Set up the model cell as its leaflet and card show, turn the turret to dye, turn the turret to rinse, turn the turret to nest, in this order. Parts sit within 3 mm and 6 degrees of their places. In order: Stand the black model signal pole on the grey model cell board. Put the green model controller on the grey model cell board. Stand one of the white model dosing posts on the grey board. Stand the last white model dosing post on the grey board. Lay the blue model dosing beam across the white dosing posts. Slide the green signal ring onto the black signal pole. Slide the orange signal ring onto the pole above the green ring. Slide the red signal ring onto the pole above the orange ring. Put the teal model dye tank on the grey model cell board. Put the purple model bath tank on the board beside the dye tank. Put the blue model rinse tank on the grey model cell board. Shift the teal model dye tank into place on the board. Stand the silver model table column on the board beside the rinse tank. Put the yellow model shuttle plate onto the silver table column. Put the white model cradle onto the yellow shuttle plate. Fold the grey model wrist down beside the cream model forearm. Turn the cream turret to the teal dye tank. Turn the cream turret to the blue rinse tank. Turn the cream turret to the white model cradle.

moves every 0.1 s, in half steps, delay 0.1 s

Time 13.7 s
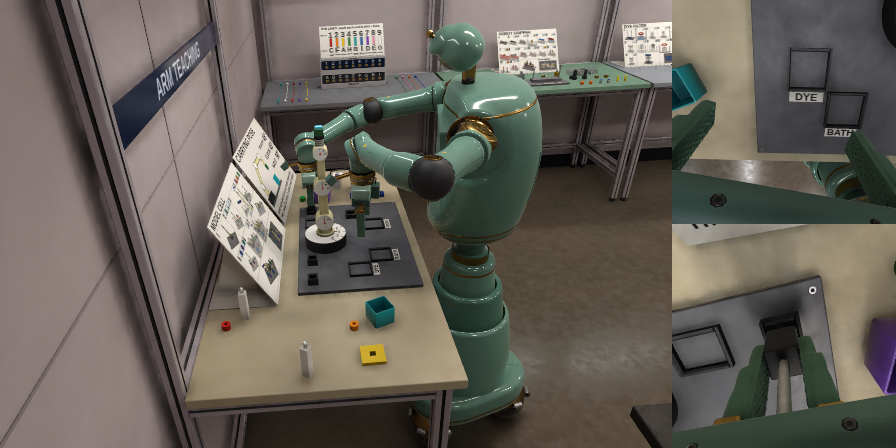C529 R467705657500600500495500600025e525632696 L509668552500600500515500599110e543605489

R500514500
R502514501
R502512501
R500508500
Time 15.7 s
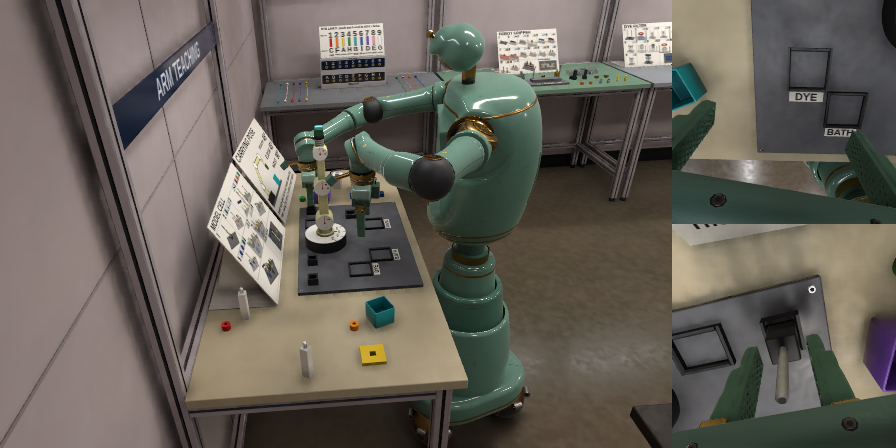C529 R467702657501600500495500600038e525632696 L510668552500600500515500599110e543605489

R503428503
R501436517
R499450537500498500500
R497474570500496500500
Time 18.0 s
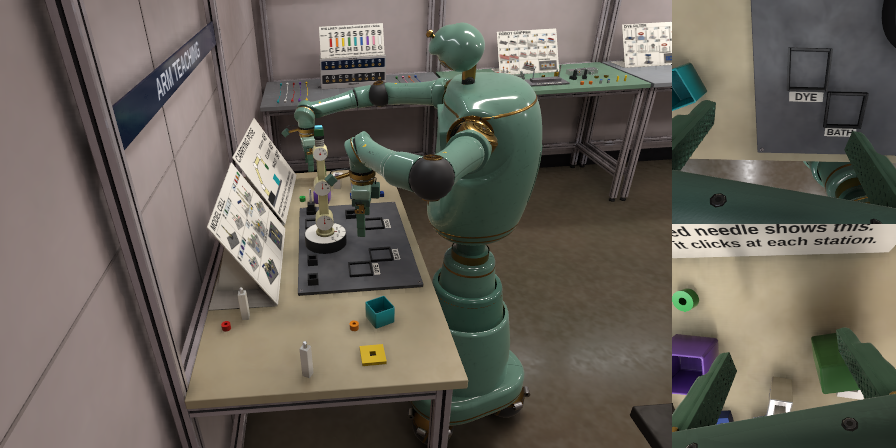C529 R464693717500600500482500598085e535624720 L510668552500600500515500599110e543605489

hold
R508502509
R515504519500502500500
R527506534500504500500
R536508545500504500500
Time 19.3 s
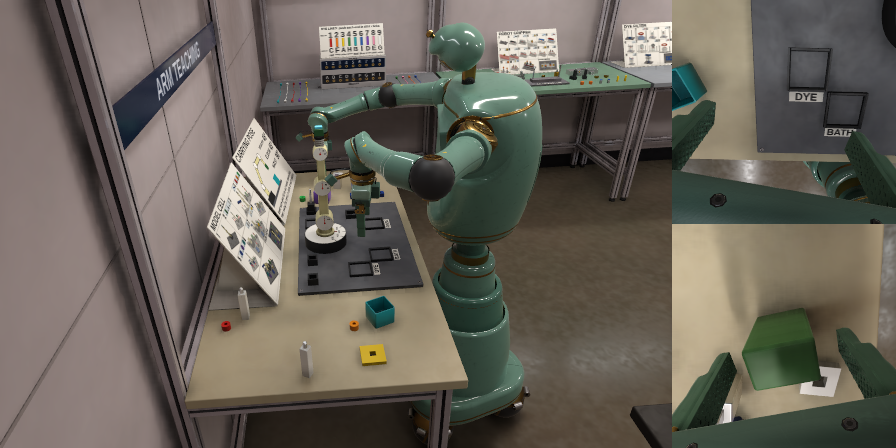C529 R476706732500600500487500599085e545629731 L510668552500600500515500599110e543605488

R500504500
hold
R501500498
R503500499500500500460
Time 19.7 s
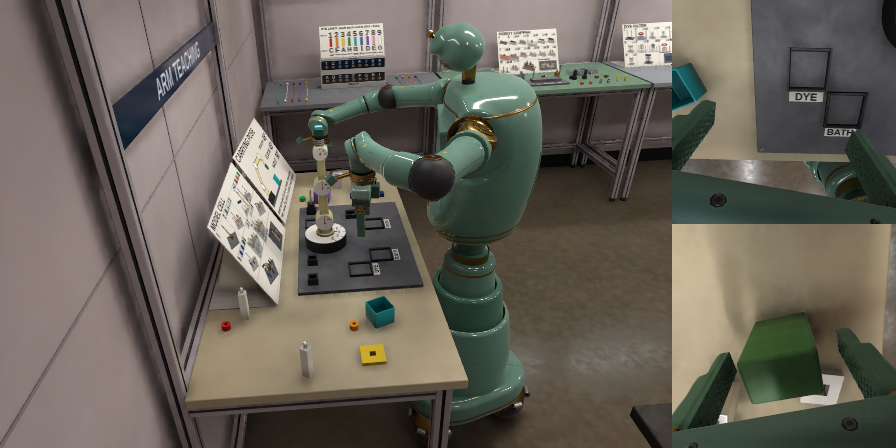C529 R475708732500600500487500599085e544630730 L510668552500600500515500599110e543605489

R502500501500500500460
R500498500500500500464
R500498500
hold
hold
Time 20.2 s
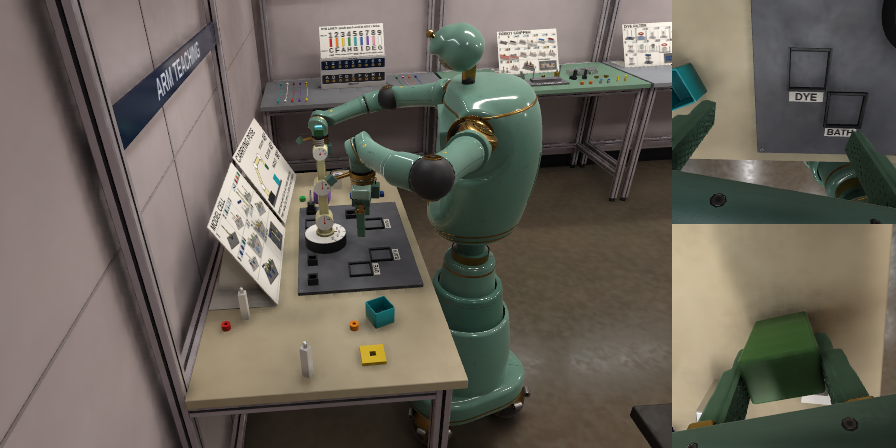C529 R476708732500600500487500599049e544630730 L510668552500600500515500599110e543605489

R502498501500500500490
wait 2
R500488500
R501474498
R500456485
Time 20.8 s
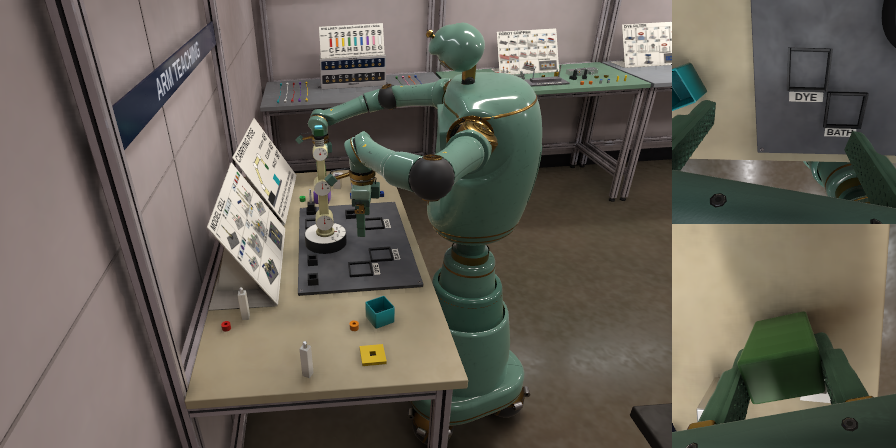C529 R475706732500600500487500599049e545630730 L509668552500600500515500599110e543605489

R499442468500502500500
R496440438
R495446410
R494450393500502500500
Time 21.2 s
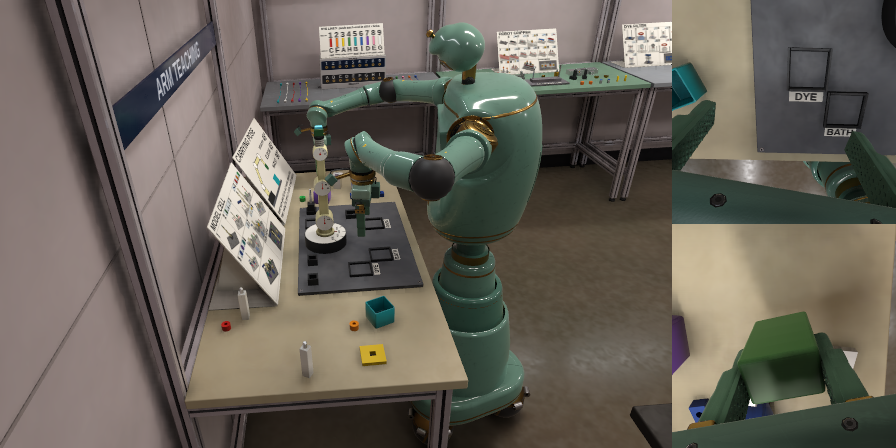C529 R475694722499600500488500599049e545624732 L510668552500600500515500599110e543605489

R494450385
R495452383499502497500
R493452382499504497500
R493452382e461488452
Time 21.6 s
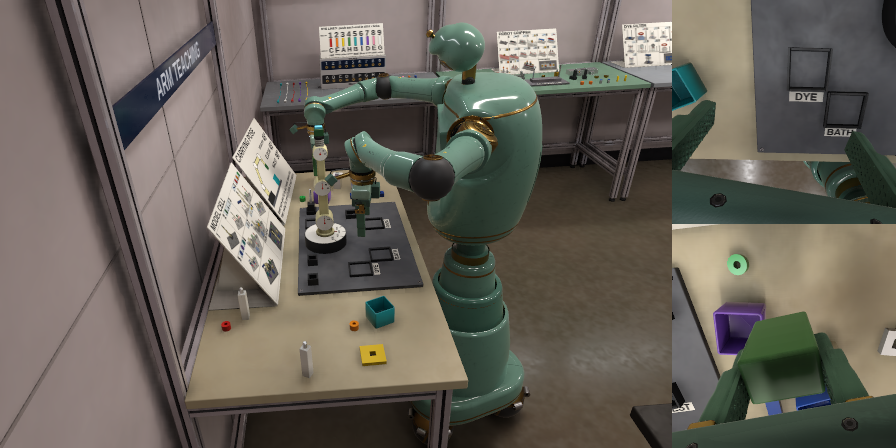C529 R473684697500600500490500599049e540619727 L510668552500600500515500599110e543605489

R493454382
R493456382500502500500
R493460382
R495478383498504499500
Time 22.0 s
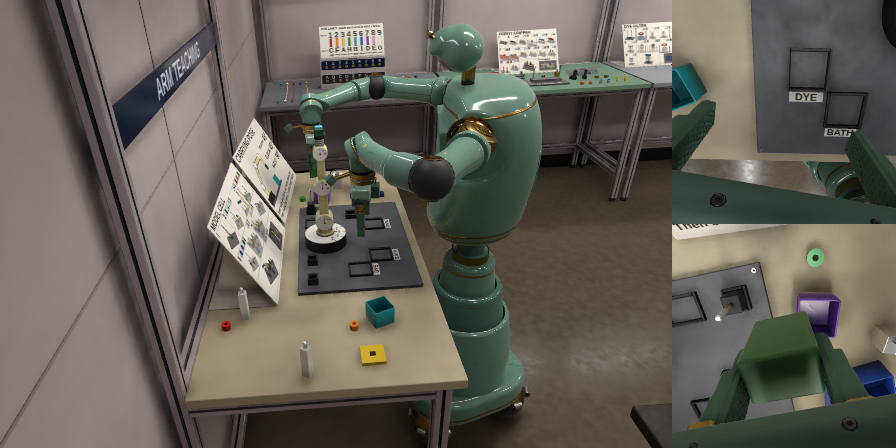C529 R471674671500600501492499600049e531615715 L509668552500600500515500599110e543605488

R494498387
R495532398500502500500
R494564412500502500500
R494584427
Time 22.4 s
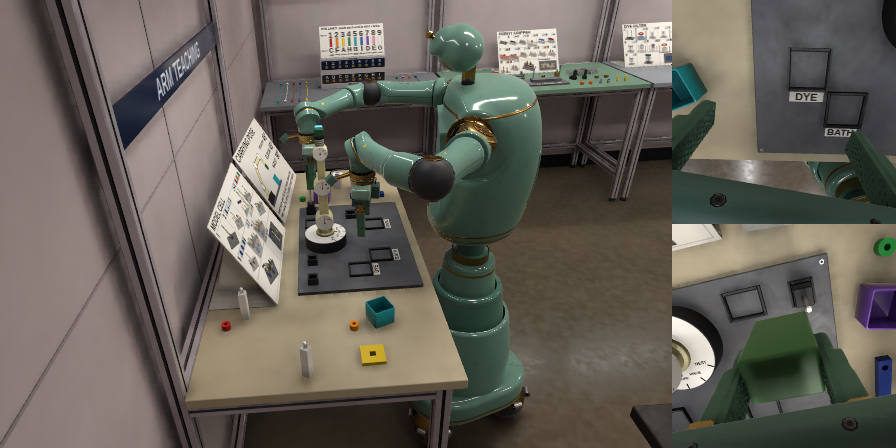C529 R470677647501600501494499600049e524616697 L510668552500600500515500599110e543605489

R496590440499502502500
R497574457
R498548474
R499522489
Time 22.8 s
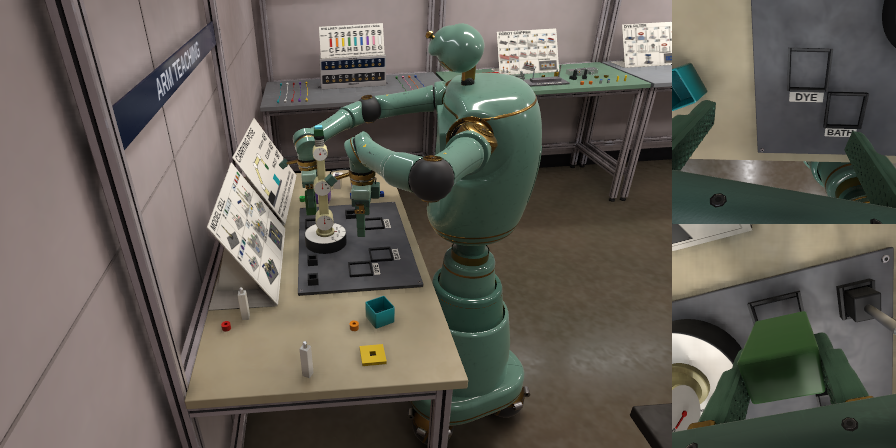C529 R469694635501600501495499600049e522626683 L509668552500600500515500599110e543605489

hold
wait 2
R502500501
hold
R500504500
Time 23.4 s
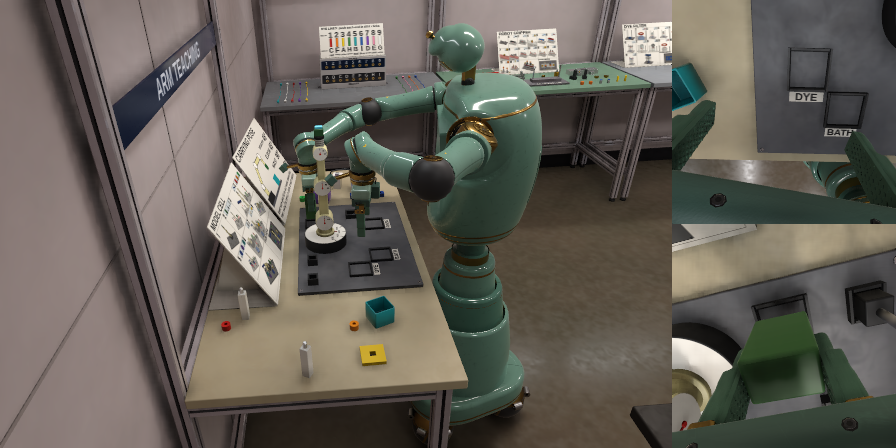C529 R468696634500600500495500600049e522628681 L510668552500600500515500599110e543605488

R497508501
R498516499
R498524499
R498524499
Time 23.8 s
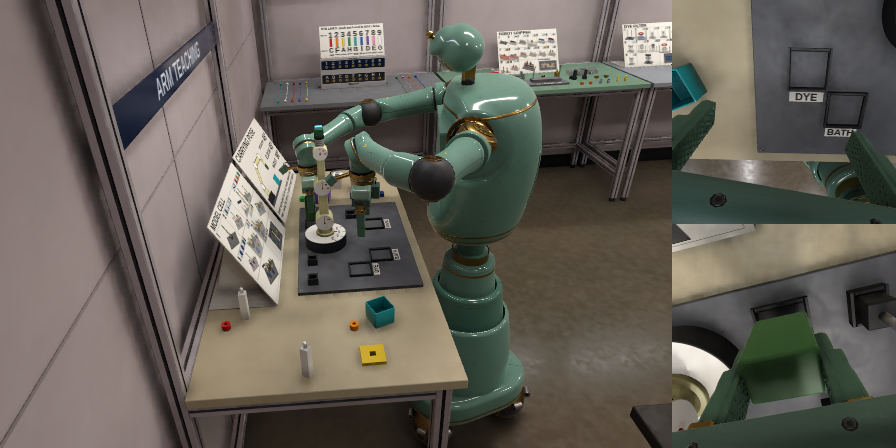C529 R468698635500600500495500600049e522630680 L510668552500600500515500599110e543605488

R500520500
R500516500
R500514500
R500510500
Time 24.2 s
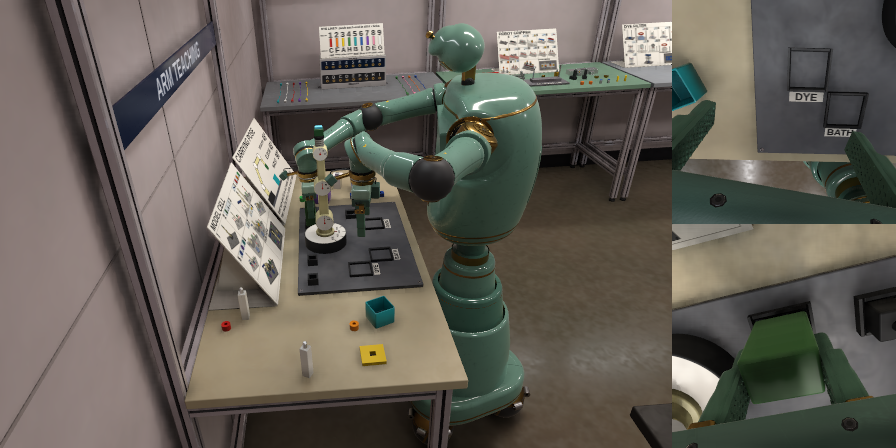C529 R468703634500600500495500600049e523632679 L510668552500600500515500599110e543606488

R499506502
R499502502
hold
hold
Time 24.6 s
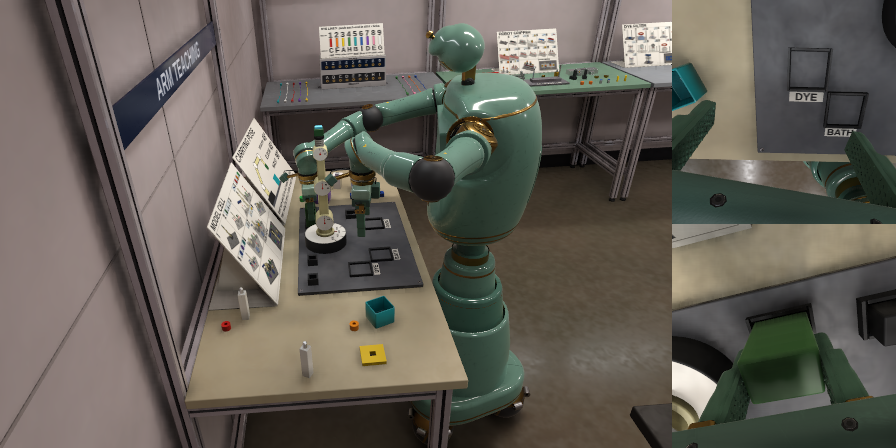C529 R468705635500600500495500600049e523633678 L510668552500600500515500599110e543605488

R500500500500500500514 L491502489502504501500
R500498500500500500513 L481506475504510501500
L464514455505520504500
R500496500 L449518436506528506495
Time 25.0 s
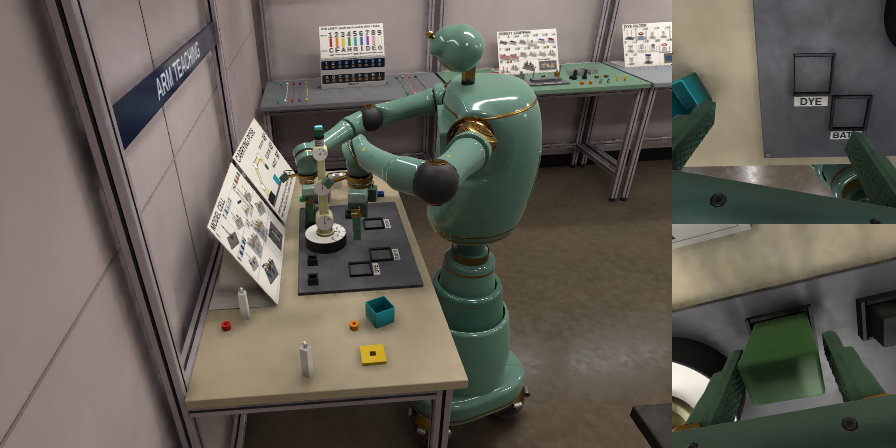C529 R468705635500600500494500600062e523633678 L506669548499600502520498598110e545607487

R500488500 L441522423506532506500
R502478501 L436524417506534508485
R502460501 L434524416507534511500
R503444503 L432524416507536511486
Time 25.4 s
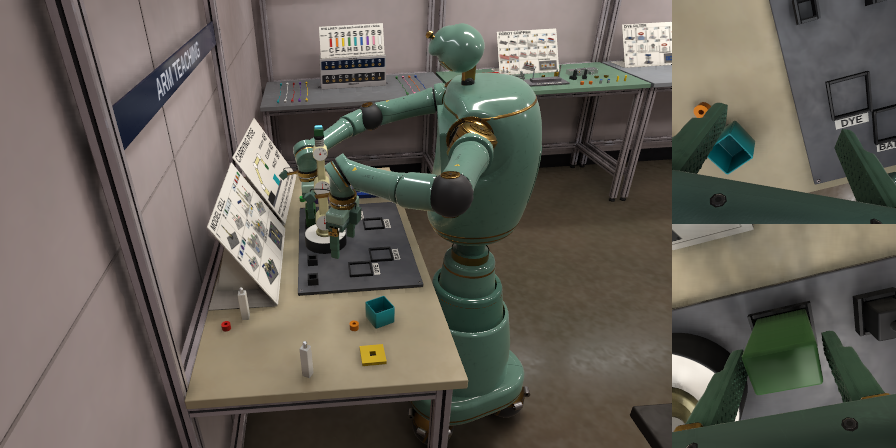C529 R468701635500600500495500600062e522632679 L493674531496600508544495590092e552612484

R515440513 L432522416507536511500
R527444527 L432522416507534513486
R547456550 L432524416504534514500
R566464569500500500500e525486608 L432522416504534514493e469496513
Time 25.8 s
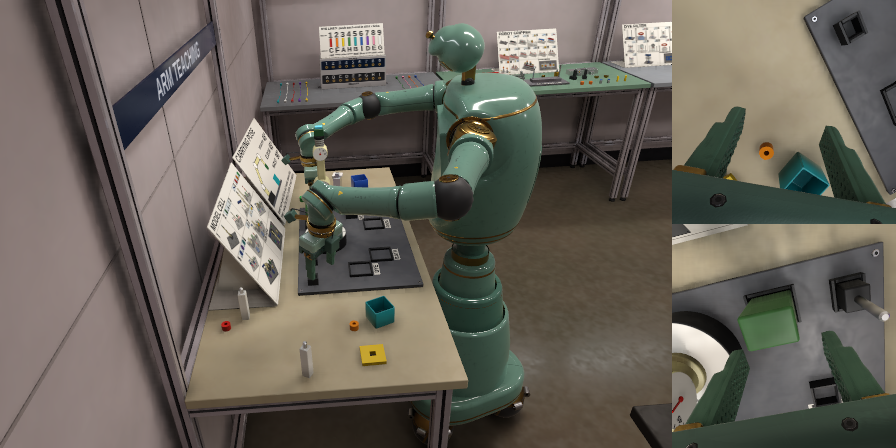C529 R472689639500600500495500600062e522624687 L479679512492598515566494575064e552614483

R576470578 L437520421504532514500e459498518
R580474584 L441518429504530514500e455502522
R580474584 L456514446501522511500
R581474582 L473508466500514506500
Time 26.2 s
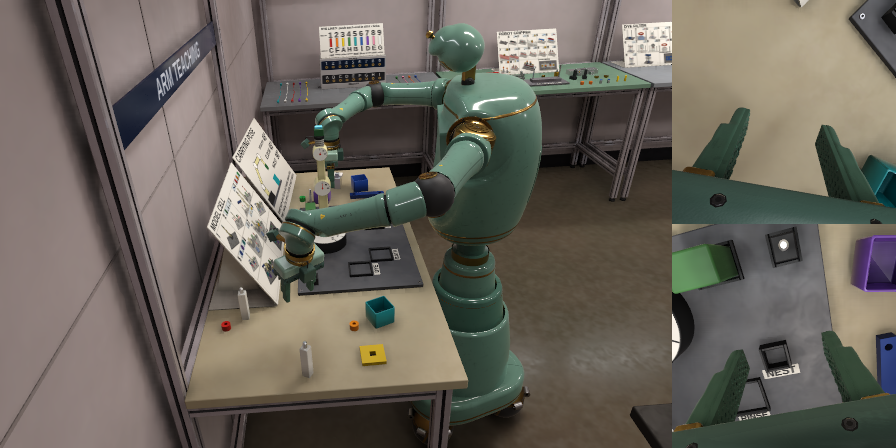C529 R488683656499600500495500600062e529621711 L466684496488597522582498557057e544614487

R583474583 L486504485501506504500
R583474583 L495500496
R581474582
R580474584
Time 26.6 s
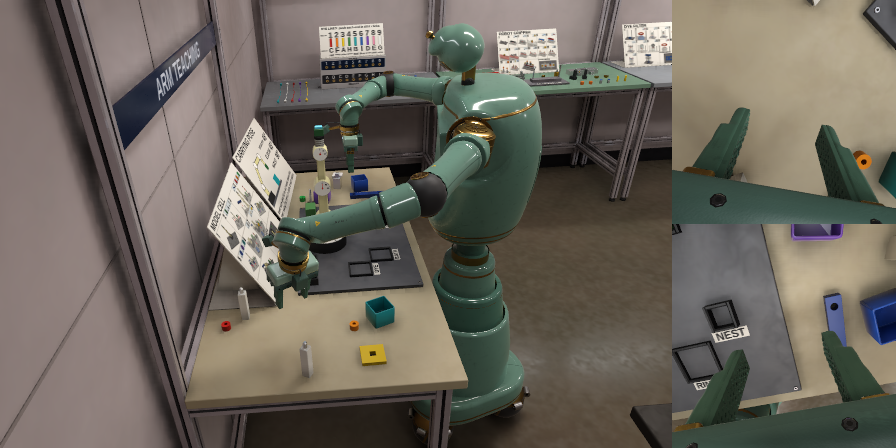C529 R506677673499600500495500600062e544618731 L463685493486597522585500553057e540615489

R580474584
R581474582
R577474577503500499500
R570478570
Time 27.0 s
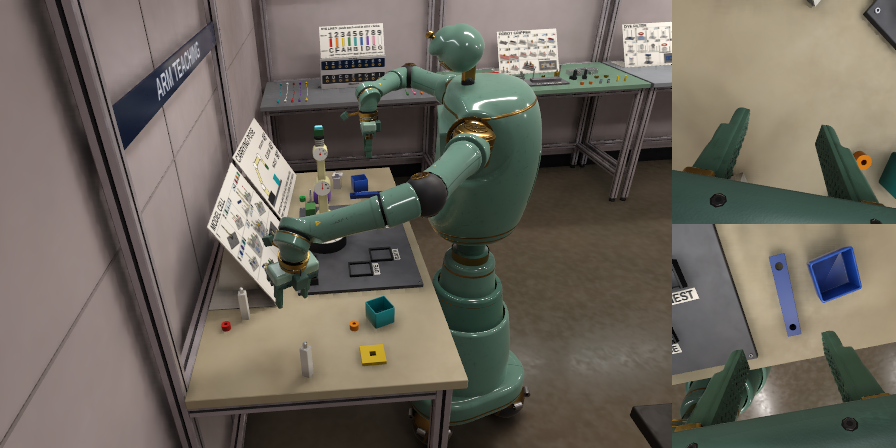C529 R523671691499600499495501600062e565614747 L463685493486597522585500553057e540615489

R554484555
R533490536
R515496517
hold
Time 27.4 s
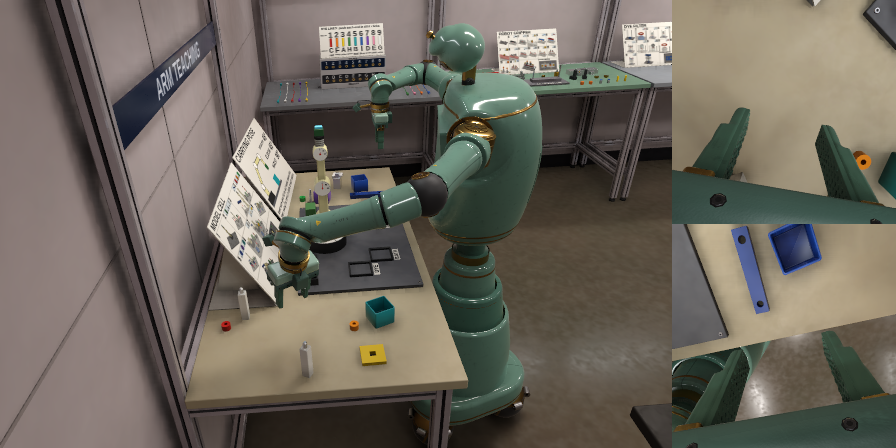C529 R533668701499600500495500600062e583614753 L463685493486597522585500553057e540615489

hold
hold
R500498500 B499502498
B497507490
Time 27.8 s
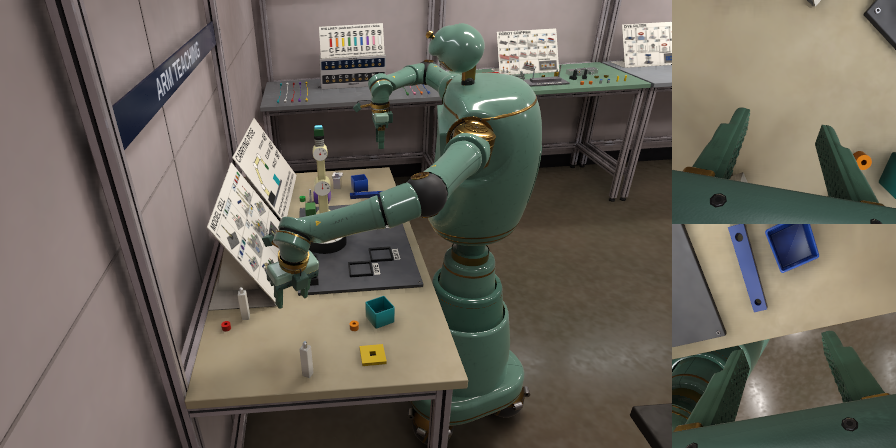C529 R533668701500600500495500600062e584614753 L463685493486597522585500553057e540615489

B494514480
B491522470
B489529461
B487534454
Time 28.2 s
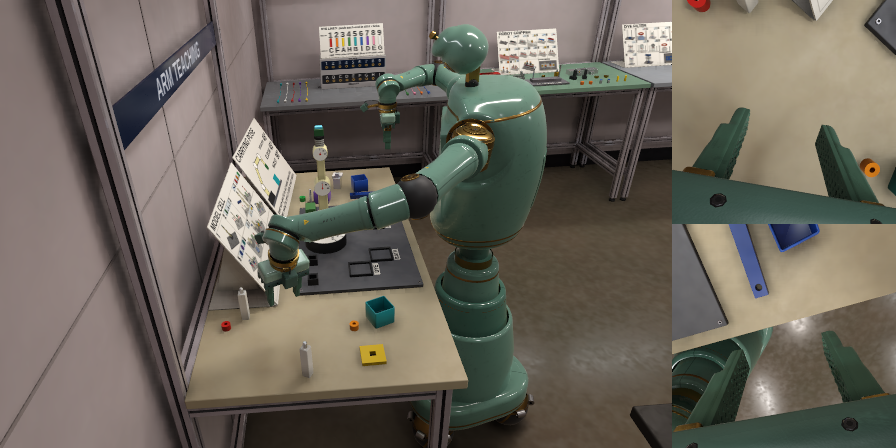C529 R541668698500600500502500600062e593614747 L457684495488597523588500547057e535615487

L501500498 B486537449
B485540446
B484541444
B484540446
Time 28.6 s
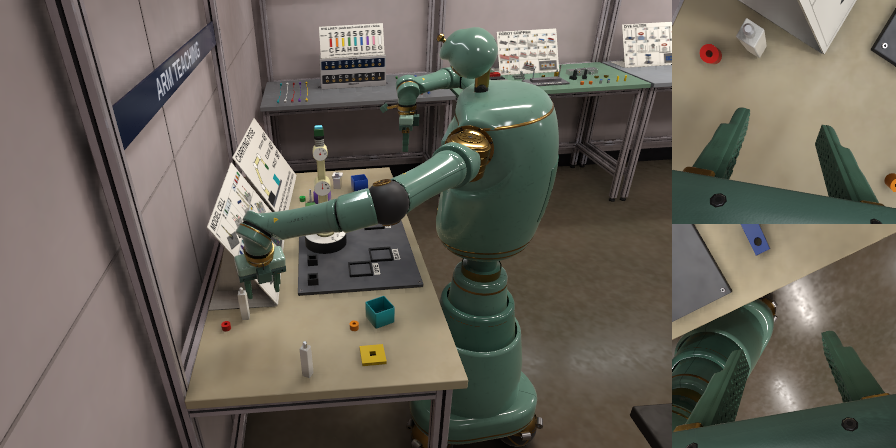C529 R558668690500600500518500598062e616614731 L443685502492597525595500533057e520615482

B485538449
B487533455
B489528462
B492521471
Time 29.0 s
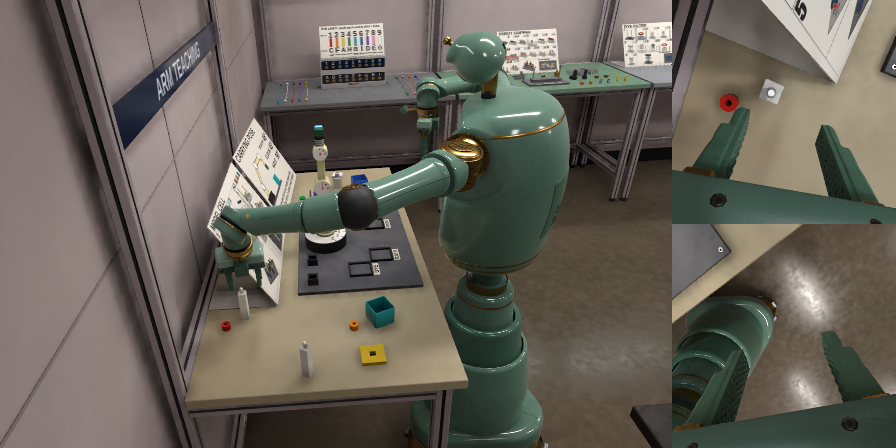C529 R573668679500600500532500595062e637614710 L431685510495596526598500518057e503615479

B494514481
B497506492
hold
hold
